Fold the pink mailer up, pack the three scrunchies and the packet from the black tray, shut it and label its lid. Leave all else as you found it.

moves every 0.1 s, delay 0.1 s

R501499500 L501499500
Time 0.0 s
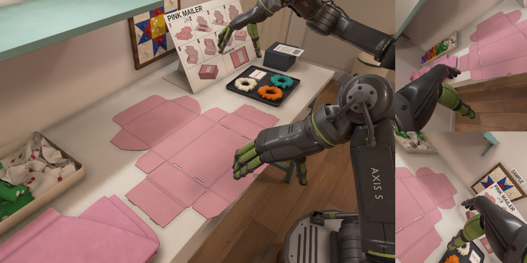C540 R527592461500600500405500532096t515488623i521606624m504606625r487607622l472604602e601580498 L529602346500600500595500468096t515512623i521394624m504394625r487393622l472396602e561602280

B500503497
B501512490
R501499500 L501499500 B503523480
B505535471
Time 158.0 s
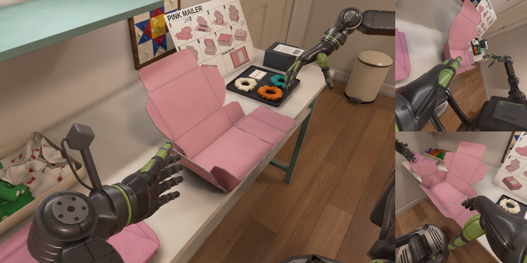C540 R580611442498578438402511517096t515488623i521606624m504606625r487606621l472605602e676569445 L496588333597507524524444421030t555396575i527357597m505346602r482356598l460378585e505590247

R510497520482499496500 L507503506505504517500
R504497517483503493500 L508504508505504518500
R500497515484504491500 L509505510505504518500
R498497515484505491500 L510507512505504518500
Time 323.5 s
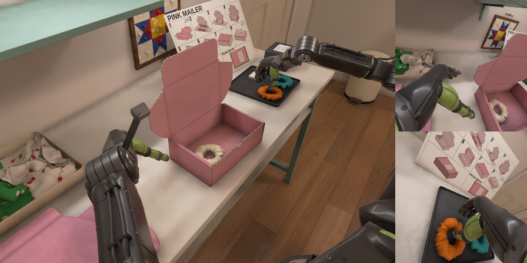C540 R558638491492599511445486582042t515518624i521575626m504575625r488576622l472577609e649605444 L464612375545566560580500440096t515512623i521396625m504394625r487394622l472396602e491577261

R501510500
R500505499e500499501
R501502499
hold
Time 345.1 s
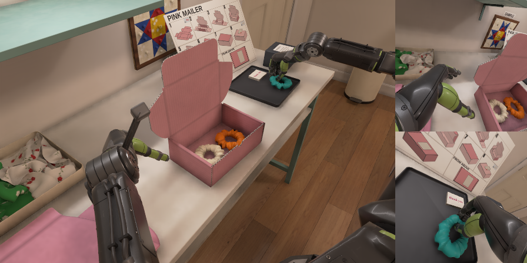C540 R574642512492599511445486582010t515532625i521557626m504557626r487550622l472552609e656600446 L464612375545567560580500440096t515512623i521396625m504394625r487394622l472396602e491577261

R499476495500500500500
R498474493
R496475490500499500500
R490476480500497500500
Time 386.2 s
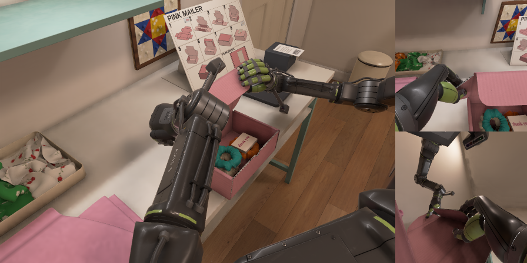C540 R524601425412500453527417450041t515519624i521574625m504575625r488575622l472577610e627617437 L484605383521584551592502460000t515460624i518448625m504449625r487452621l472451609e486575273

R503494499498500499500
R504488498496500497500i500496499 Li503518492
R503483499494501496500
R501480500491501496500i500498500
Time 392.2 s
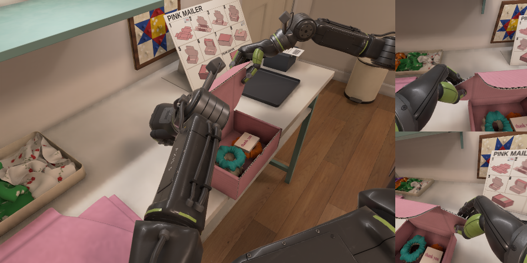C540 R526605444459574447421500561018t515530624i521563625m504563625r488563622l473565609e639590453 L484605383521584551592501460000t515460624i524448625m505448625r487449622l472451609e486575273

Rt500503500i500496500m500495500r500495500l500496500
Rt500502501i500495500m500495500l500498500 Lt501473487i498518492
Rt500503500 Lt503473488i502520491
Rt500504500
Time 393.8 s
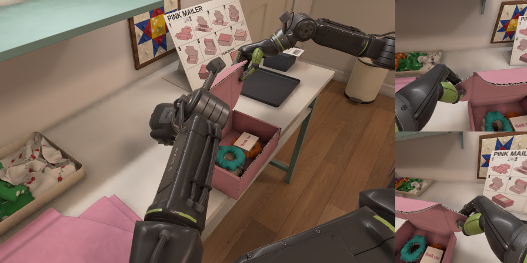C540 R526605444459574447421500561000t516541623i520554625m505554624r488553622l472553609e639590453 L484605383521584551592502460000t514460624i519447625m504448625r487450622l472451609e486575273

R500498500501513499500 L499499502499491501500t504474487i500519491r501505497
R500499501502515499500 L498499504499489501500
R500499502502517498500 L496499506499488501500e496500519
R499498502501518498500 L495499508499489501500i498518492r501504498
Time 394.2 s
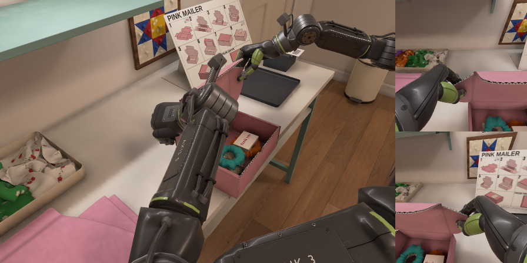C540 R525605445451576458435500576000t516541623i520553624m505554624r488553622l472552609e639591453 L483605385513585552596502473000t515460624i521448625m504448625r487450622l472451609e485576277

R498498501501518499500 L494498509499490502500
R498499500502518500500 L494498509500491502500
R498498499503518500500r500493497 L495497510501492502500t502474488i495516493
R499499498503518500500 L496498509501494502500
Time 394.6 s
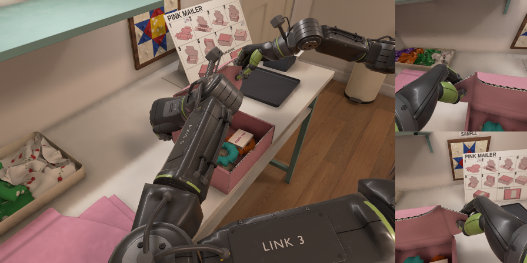C540 R524605446442577475458498591000t515541623i520553624m505554624r488555623l472552609e635593452 L479605389503585552599504488000t516460624i524448626m504448625r488449622l472451609e484576286

R499499498503519501500 L496499508501494503500i498518491
R499499497503519502500r502491496 L496500506501493503500i503521490
R499499495503517502500e477507495 L498500505502493503500
R499500494503516503500 L501500504503493504500
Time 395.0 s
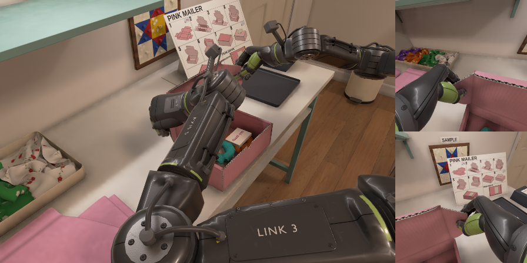C540 R523605446436577495483493598000t515541623i520553624m505554624r487554623l472552609e627597450 L477605393495584553600508497000t516459623i519447626m504448625r488451622l472451609e484578292

R500501493503513503500 L504500503503495504500i499519491e500502509
R501502492503509503500 L506500502503496504500
R501502491502506503500 L507500501504496503500
R500502490502505503500 L509500501504496502500i497518492
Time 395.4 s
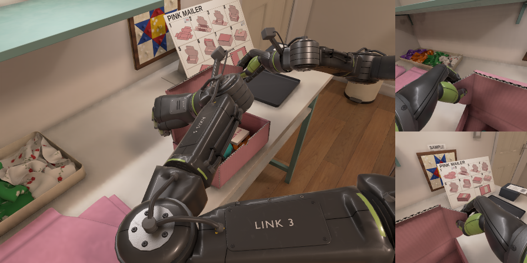C540 R523605445433574510501488599000t515541622i520554625m505554624r488553622l472552609e620599448 L477605393485582556599514506000t518459623i523447626m504448625r488451621l472451609e484579296

R500503490501504502500i500485493r501494497 L510500501503497502500
R500503492501502501500 L509500501502498502500t499476489i497520491r500502499
R499503494500501501500 L507500501i500523489
Rt501521490m500495498r500497498
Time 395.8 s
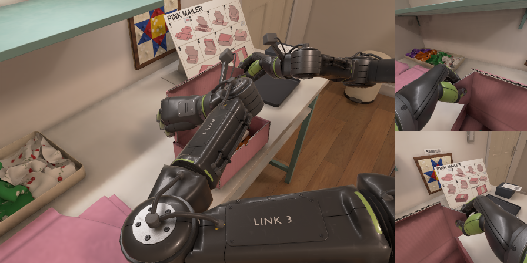C540 R524605442432571515507485599000t517542622i523554625m505553624r488551621l472552609e617602446 L479605393480579558598516511000t517458623i520445626m504448625r488452621l472451609e484581299

Lt498477489i497520491
Li497522490
Lt498477489i498523489
hold
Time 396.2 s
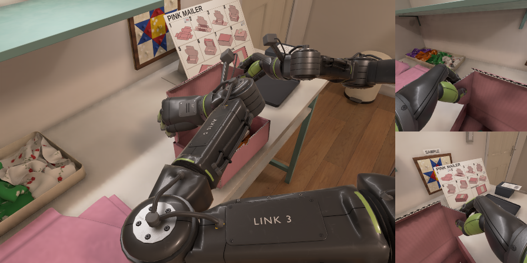C540 R524605442431571516508486599000t518542622i524555625m505553624r488551621l472552609e616602445 L480605393480579558598516512000t518458623i522445627m504448625r488452621l472451609e484581299

R500502496501499500500 L506500501501501501500i497520491
R501503493502499501500 L509501500502499502500
R502504489503500503500t500520491i495483492 L512502499503499504500t497477489i497522490
R503506487504500504500 L514503499503499505500
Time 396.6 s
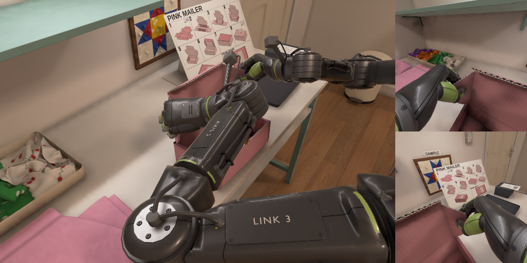C540 R524605441430569518509483598000t518542622i524555625m505553624r488551621l472552609e616603445 L481605392477577559597518515000t518458623i523444627m504448625r488452621l472451609e485582300

R502507487504501504500e498506496 L515504499504499505500t497478490i497524489m500505498r500500501
R502508488504501504500 L515505500504499504500i499525488
R500507489t500510496i503489496m500497499r500499500 L515505502503501503500t498489496i500513495m500503499r500499500
R498506490499496500500t499500500i500499500m500500501r500502501 L514504504501503500500t500500499i499500500m501500500r500500499
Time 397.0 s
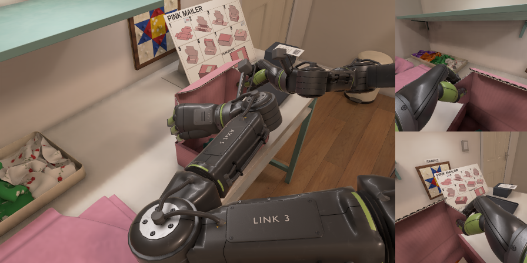C540 R526606436426562525514478597000t517543622i516556625m504553624r488549620l472552609e616605444 L485606391469572562595524520000t517457623i521444627m504448625r488452622l472451609e485585301

R497505491497493498500t499498500i499501500m500502500r500504501l500502500 L513503506498507497500t500502500i499499500m500498500r500498499l500498500e499497501
R497504492496490496500t499496500i498503499m500505500r500506500l500505500 L512503506497510495500t499504500i499498500m500495500r500496500l500496500
R497502492495488495500t499499500i500499499m500501500r500502500l500502500 L510501505496511494500t499501500i500503499m500498500r500498500l500498500
R498501491494486495500t499498500i500499499m500502500r500503500l500503500 L510500504496512493500t499502500i500502499m500497500r500497500l500497500
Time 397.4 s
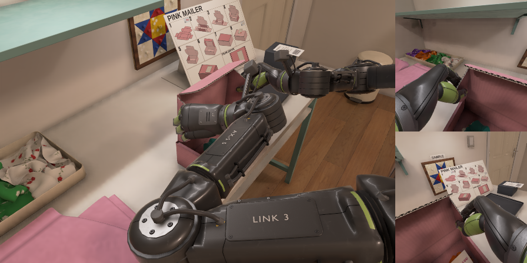C540 R525607433426564517506481598003t517540622i515560626m504556624r488553620l472555609e617606444 L489607392475573563597522512004t519460623i520436628m504446625r488450620l473449609e485585301

R500500491494485495500t498486501i500509500m501507500r499515501l500516500 L510500503496513492500t498513500i500496497m500489500r500485501l500482500
R501500491494485495500t498476500i502515498m500513500r500521501l500522501e515489509 L511500502496514492500t497527500i501488496m500478499r500473501l500474500
R501500492494486496500t497482501i506508499m501507500r500509500l500510500 L510499501496514493500t496517500i502501496m500490500r500487501l500488500
R502498495494487497500t499483500i506514498m500510500r500515500l500514500 L508498500496512494500t498516500i503494497m500486500r500490500l500486499
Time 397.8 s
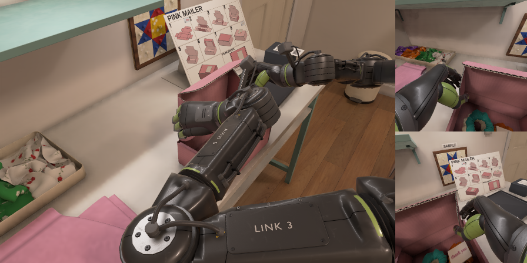C540 R525608429429571495484490598036t516522624i516576625m504569625r487570621l472573610e622603447 L493607393496579561599511493039t516479624i519421626m504429625r488430622l472428610e484582296

R503497496496490497500t500492501i506510499m500509500r500512500l501511499 L506498500497509495500i503496498m500490500r500489500l500488500
R502497498498495499500i505508499m500511500 L504498500499505497500i502494498r500489500
Ri504502500m500507500 Li501497500r500493500
Rt500501500i502498501l500501500
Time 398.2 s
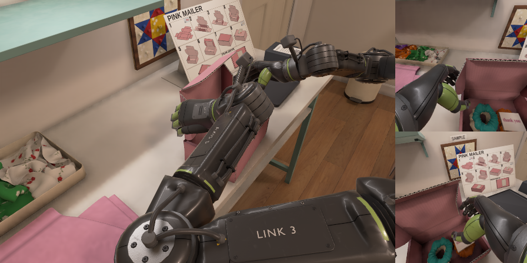C540 R526607428433572484473496596059t515511624i523589624m504580625r487582621l473584609e627600449 L495607393506581558598504483057t515489624i522415623m504418625r488419622l472415610e484580293

Ri501496501 Li500501501r500499500
Ri500495501 Li500503501
R502499501500499500500i500494501 Li500504501
R503499504i499494501 L501499499501499500500i500504501
R506499508500498500500 L500499500502497500500i500504501
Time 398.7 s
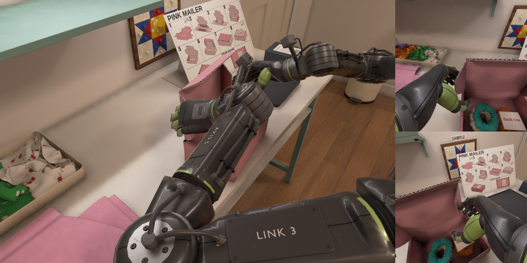C540 R526607428433572484473496596058t515512624i524587625m504582625r487583621l472585609e627600449 L495607393507581558598504483058t515489624i521414624m504418625r488418622l472415610e484580292

R508499512499496500500i499496500 L499499500503496499500
R509498516499496500500i499498500 L498499500504495499500i500503501
R508498519499496500500i498498500 L498499500504494499500
R505499519499495500500i498500500 L498499501504494499500
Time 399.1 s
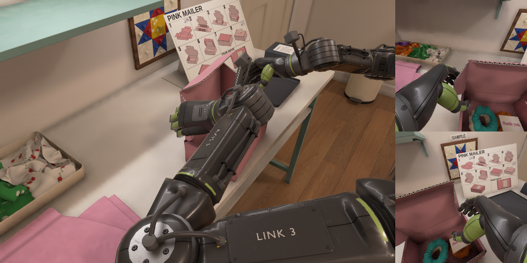C540 R529607433433572480468497595055t515512624i522581625m504582625r487583621l472585609e635597450 L494607393504579562599504489057t515489624i521418625m504418625r488418622l472415610e484582292

R503499520499495501500 L497499501505494499500e500502502
R501498518499496500500t500493500i500509500m500507500r500507500l500506500e514489504 L498499499504494499500t500506500i500493500m500493500r500493500l500494499
R500496514499497500500 L500496497504495499500i500491500
R500493510499497500500t500490500i500511500m500510500r500510500l500508498 L502494494503496499500t500510501i500488500m500490500r500490500l500492497
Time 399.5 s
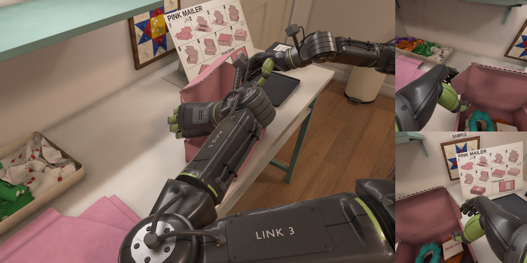C540 R530607441435572474462499592058t515510624i521583626m504584625r487584621l472587609e642593452 L493607394499575567600502498059t515490624i521418626m504416625r487416622l472413610e485583293

R501492506499497500500t500489500i500511500m500511500r500510500l500508497 L503493491503496499500t500511501i500489500m500489500r500489500l500492496
R501492503499497501500t500490500i500509500m500510500r500509500 L504493489503496499500t501509500i500491499r500491500
R501493500t500487499i500510499m500513500r500509500l500510495 L505493489502497499500t501512498i500491499m500488500r500488500l500492496
R502494499500499500500i500508499r500506500l500507496 L504494492501498500500r500491500
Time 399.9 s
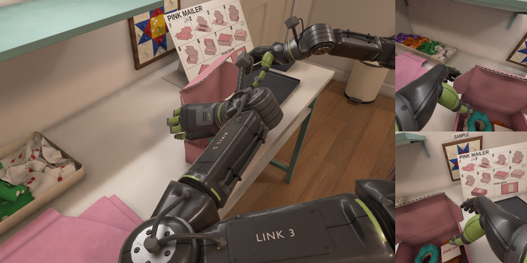C540 R530604444436571470458500591086t515497625i521598626m504597626r487597621l472596606e644590453 L494604391496571570600501504086t515503625i521403626m504403626r487402622l473406607e485583292

R501496498r500506500l500506497 Li500495499l500494497
Rr500505500 Li500497499l499494497
Ll499494497
Ll499494497
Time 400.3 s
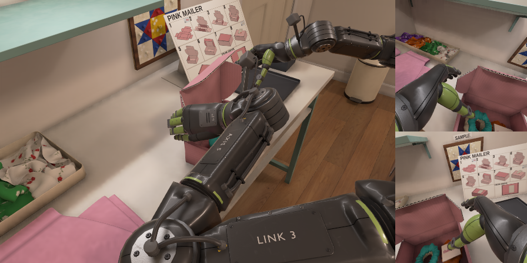C540 R530603444436571469457500590096t515488623i521604625m504606626r487606622l472604602e644589453 L494603389495571571600501506096t515512623i521395624m504394626r487394622l473401605e485583292

Ll499496498
hold
hold
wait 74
L500499500 B500499501
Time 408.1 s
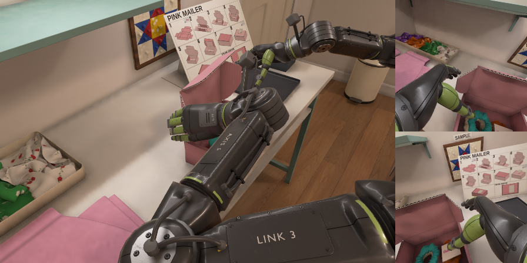C540 R530603444436571469457500590096t515488623i521604625m504606626r487607622l472604602e644589453 L494603389495571570600501506096t516512623i521394624m504394626r487394622l472396602e485583292

L499499500500501500500 B499497503
R500499499500501500500 L498499500 B498495505
R501499499500502500500 L498499501500501500500 B498493507
R501499499500502500500 L497499501500502500500 B498491508
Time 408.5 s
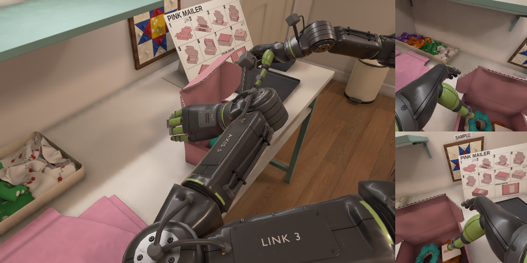C540 R530603444436571469457500590096t515488623i521604625m504606626r487607622l472604602e644589454 L494603389495571570600500506096t516512623i521394624m504394626r487394622l472396602e486583291

R500499499500502500500 L496499501500502500500 B498490510
R500499499500502500500 L495499502500502500500 B497489512
R500499498500502500500 L495499502500503500500 B496487513
R500499498500503500500 L495498502500503500500 B496486513
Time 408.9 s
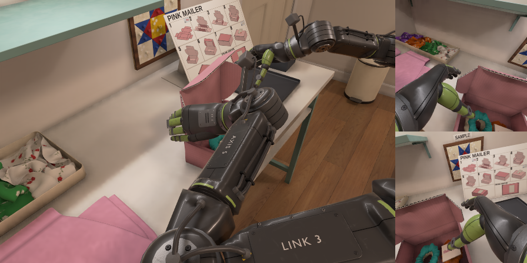C540 R530603444436571469457500590096t515488623i521604625m504606626r487607622l472604602e643590457 L494603389495571570600500506096t516512623i521394624m504394626r487394622l472396602e491582288

R500499498500503500500 L494498502500503500500 B496485514
R500499499500503500500 L493499503500503500500 B496485515
R499499498500503500500 L493499502501503500500 B496485516
R499499498500503500500 L494499502501503500500 B496485516
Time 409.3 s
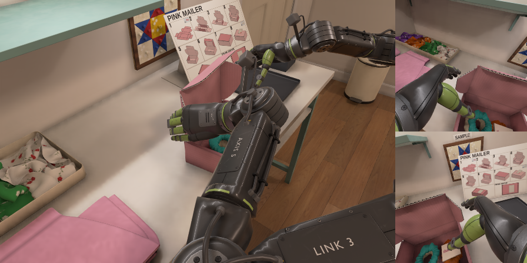C540 R530603444436571469457500590096t515488623i521604625m504606626r487607622l472604602e641591462 L494603389496571570600500506096t516512623i521394624m504394626r487394622l472396602e499582285

R499499498500503500500 L493499502500503500500 B496484515
R500499498500503500500 L494499502500503500500 B496484515
R500499499500503501500 L494498502500503501500 B496485515
R500499499500503500500 L494499502 B497486514
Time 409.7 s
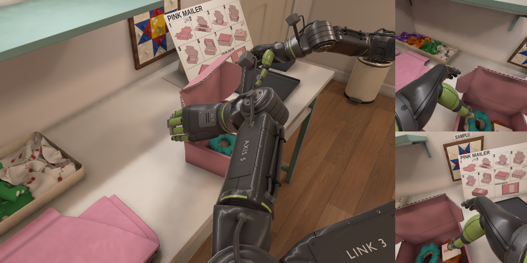C540 R530603444436571469457500590096t515488623i521604625m504606626r487607622l472604602e638592467 L494603389496571571600500506096t516512623i521394624m504394626r487394622l472396602e507581282

R500499498500502500500 L494499502500502500500e499496499 B497487513
R499498498500502500500 L495499502500503500500 B497488512
R500499498500502500500 L496499501 B497490510
R500498498501502500500 L497499500501501500500 B498491508
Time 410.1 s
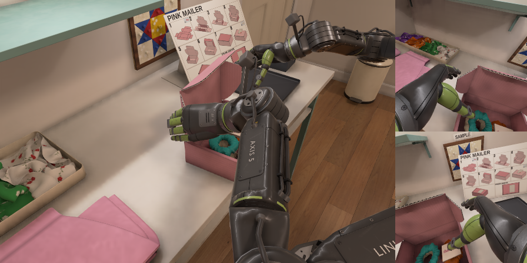C540 R530603444437571469457501590096t515488623i521604625m504606626r487607622l472604602e636593471 L494603389495571570600501506096t516512623i521394624m504394626r487394622l472396602e513580281

L498499500500501500500 B498493507
R500499499500501500500 L498499500500501500500 B498495506
L499499500 B499497504
hold
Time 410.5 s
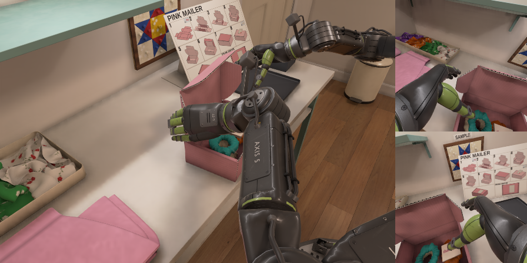C540 R530603444437571469457500590096t515488623i521604625m504606626r487607622l472604602e634593473 L495603389495571570600500506096t516512623i521394624m504394626r487394622l472396602e517580281

hold
L500499499
hold
hold
hold
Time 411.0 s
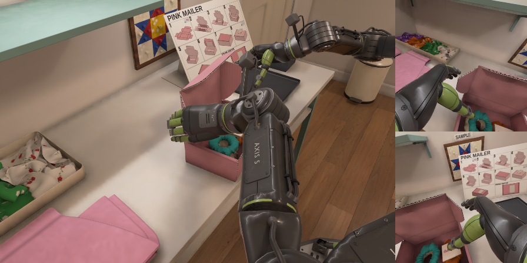C540 R530603444437571469456500590096t515488623i521604625m504606626r487607622l472604602e634593474 L494603388495571571600500507096t516512623i521394624m504394626r487394622l472396602e518580280

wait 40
R504498492 L507498499
R507497486 L513498499
R506497487 L513498499
R503498491 L510499500
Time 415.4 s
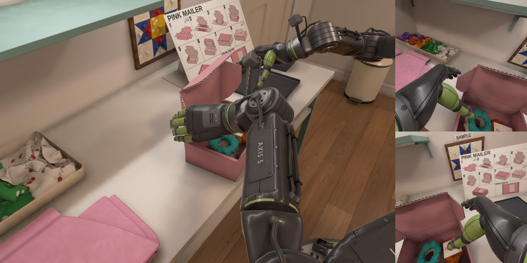C540 R531603441437571469456500590096t515488623i521604625m504606626r487607622l472604602e634594473 L497603388495571571600500507096t516512623i521394624m504394626r487394622l472396602e518580280

R501499494 L508499501
R501499495 L507500502
R501498495 L507499502
R501498494 L508498503
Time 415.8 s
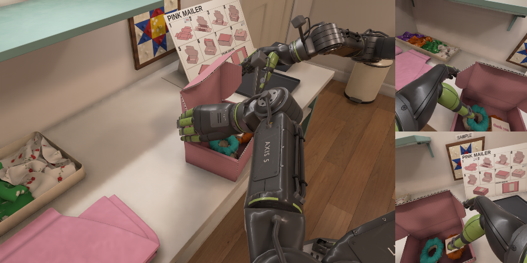C540 R532602438437571469456500590096t515488623i521604625m504606626r487607622l472604602e632595473 L500603389495571571600500507096t516512623i521394624m504394626r487394622l472396602e518581281

R500499493i500502499 L509498503i499501500
R500500494 L509498504
R500500494i501503499 L508499504
R500499494 L507499504
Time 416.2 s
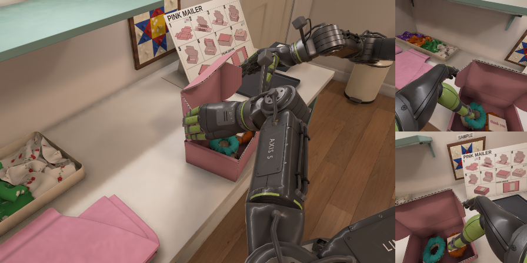C540 R532602436436571469456500590096t515488623i521604625m504606626r487607622l472604602e630595472 L503603390495571571600500507096t515512623i520394624m504394626r487394622l472396602e517582284

R500499494 L507499504i501501501
R499499495 L507499505i501502501
R499498495 L507499505
R499498495 L507499505
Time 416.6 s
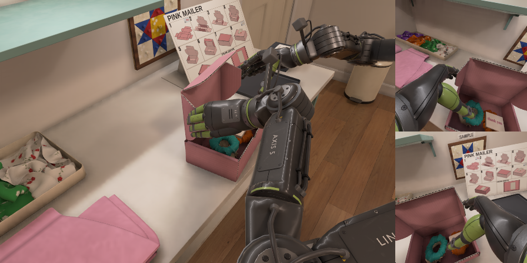C540 R531602434437571469456500590096t515488623i521608623m504606626r487607622l472604602e628596471 L506603392495571571600500507096t515512623i521393624m504394626r487394622l472396602e517582287

R499498494i501498501 L506499505
R499498494 L506499506
R499498496i501497501 L505499506i501503501e498498507
R499499497 L504499504i501504501
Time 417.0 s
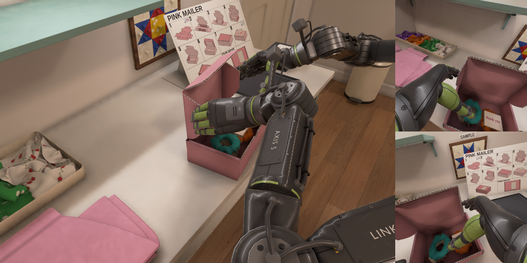C540 R531602432437571469457500590096t515488623i521608623m504606626r487607622l472604602e626597470 L508602394495571571600500507096t515512623i521393624m504394626r487394622l472396602e516583290

R499499497i501497501 L503499503i501504501
R500499497 Li501505501
R500499498 L502499501i501506502
hold
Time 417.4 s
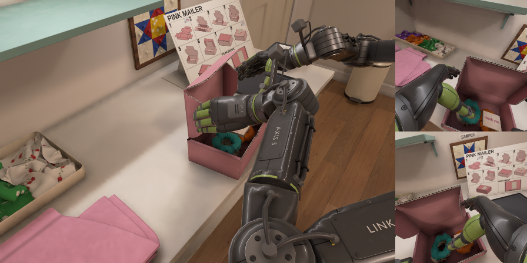C540 R530602431437571469457500590096t515488623i521607624m504606626r487607622l472604602e625597470 L509602396495571571600500507096t515512623i521396624m504394626r487394622l472396602e516583291

Ri501497501 L501499500i501506502
Li501507502
hold
Li500505501
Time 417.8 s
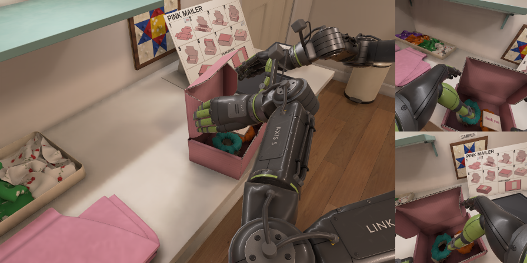C540 R530602431437571469457500590096t515488623i521606624m504606626r487607622l472604602e625597470 L509602396495571571600501507096t515512623i521399626m504394626r487394622l472396602e516583292

hold
hold
Li500504501
Li500505501
hold
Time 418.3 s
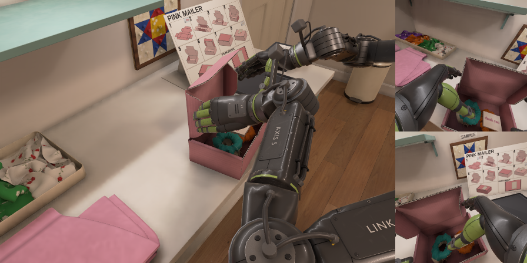C540 R530602431437571469457500590096t515488623i521606624m504606626r487607622l472604602e625597470 L509602396495571571600501507096t516512623i521401626m504394626r487394622l472396602e516583292

Ri501497500 Li500504501
Ri501496501 Li500504501
Ri500495501
Ri500495502 Li500502500
Ri500494502
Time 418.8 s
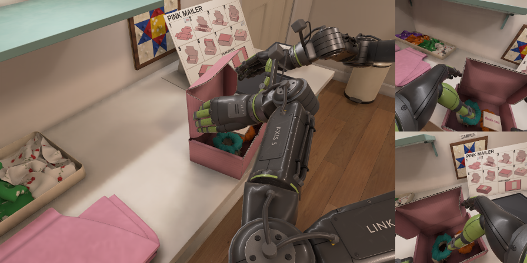C540 R530602431437571469457500590096t515488623i521604624m504606626r487607622l472604602e625597470 L509602396495571571600501507096t516512623i521403627m504394626r487394622l472396602e516583292

Ri501493502
Ri501492502 Li500503501
hold
Li500504501
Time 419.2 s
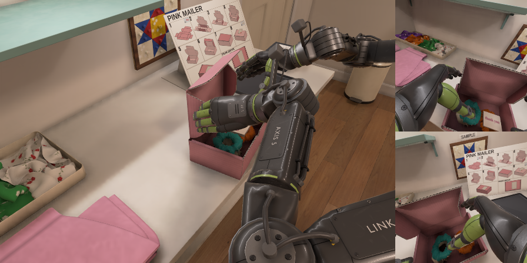C540 R530602431436571469457500590096t515488623i521599626m504606626r487607622l472604602e625597470 L509602396495571571600501507096t516512623i521403626m504394626r487394622l472396602e516583292

Li501502500
Li501501500
Li501502501
hold
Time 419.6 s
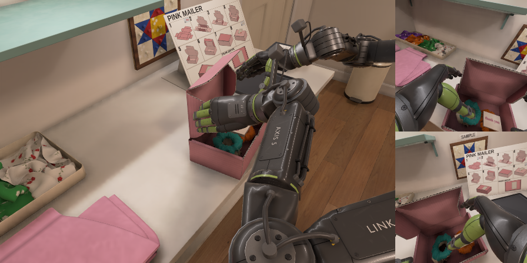C540 R530602431437571469457500590096t515488623i521597626m504606626r487607622l472604602e625597470 L509602396495571571600501507096t516512623i521403626m504394626r487394622l472396602e516583292

Li500502500
Ri500498500 Li500501500
Li500499499
Li500501500
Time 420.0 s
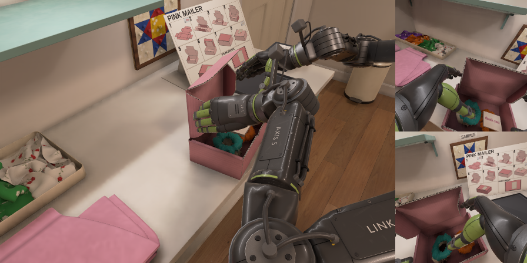C540 R530602431437571469457500590096t515488623i521596626m504606626r487607622l472604602e625597470 L509602396495571571600501507096t516512623i521402626m504394626r487394622l472396602e516583292

Li501500500
Li500501500
hold
Ri500498501 Li500502501
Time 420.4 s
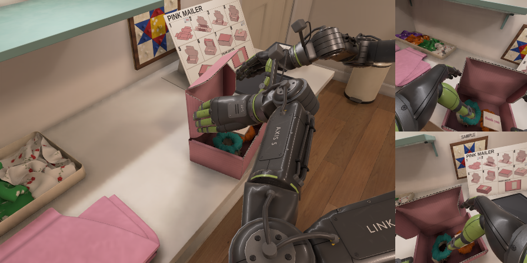C540 R530602431437571469457500590096t515488623i521596626m504606626r487607622l472604602e625597470 L509602396495571571600501507096t516512623i521400626m504394626r487394622l472396602e516583292

Li501503501
Li501504501
hold
Li500504501
